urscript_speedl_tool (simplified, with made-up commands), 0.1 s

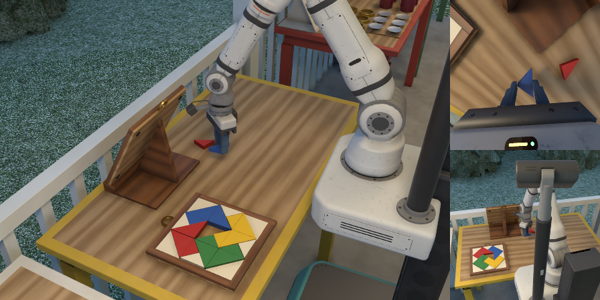R -18 883 1205, 0 100 0, -41 0 91, 33. Base. Camera 960, 0 60 80, 100 1 0

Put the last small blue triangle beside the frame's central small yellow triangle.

speedl(in_tool([0.088, -0.181, 0.011, 0.02, 0.01, 0.55]), a=5)
rq_move(187)
set_base([0.000, 0.000, 0.00])
